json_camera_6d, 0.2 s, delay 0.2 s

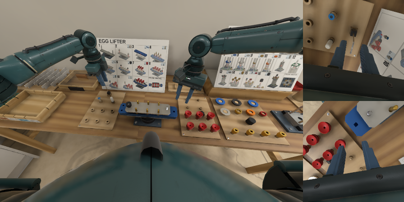R 137 -12 446, -8 77 64, -85 -39 37, 33. L -262 -107 558, 0 66 75, 7 -75 66, 29. Base. Head 0 49. Camera 455, 0 -66 -75
{"right": {"position": [0.137, -0.012, 0.446], "rotation": [-0.528, 0.510, -0.680, -0.846, -0.387, 0.367], "gripper": 0.033}, "left": {"position": [-0.262, -0.107, 0.558], "rotation": [-0.997, -0.055, 0.048, 0.072, -0.752, 0.655], "gripper": 0.029}, "base": [0.000, 0.000, 0.000], "head": [-0.002, 0.850]}

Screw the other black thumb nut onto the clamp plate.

{"right": {"position": [0.235, -0.013, 0.450], "rotation": [-0.277, 0.536, -0.798, -0.959, -0.204, 0.196], "gripper": 0.033}, "left": {"position": [-0.262, -0.107, 0.558], "rotation": [-0.997, -0.055, 0.047, 0.072, -0.752, 0.655], "gripper": 0.029}, "base": [0.000, 0.000, 0.000], "head": [-0.002, 0.850]}
